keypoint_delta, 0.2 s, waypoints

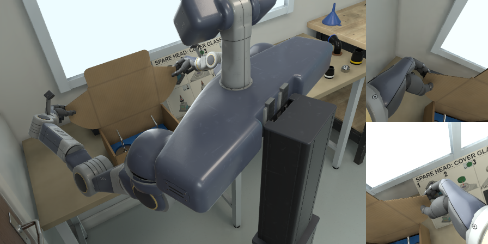R -117 714 1257, -85 53 -1, -2 0 100, 17, tips 15 30 124, 23 62 125, 6 61 126, -10 40 66, -21 39 59. L -530 714 1027, 46 53 71, 84 0 -54, 16, tips 15 -32 124, 24 -62 125, 7 -62 125, -10 -40 66, -22 -39 60. Base. Camera 1807, -7 62 78, 99 11 0

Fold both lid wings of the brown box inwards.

R500500500500500508500500493t500502500i500495500m500494500r500500500l500500500 L500500500494500504506500496t500496500i500505500m500505500r500500501l500500500 B500500500
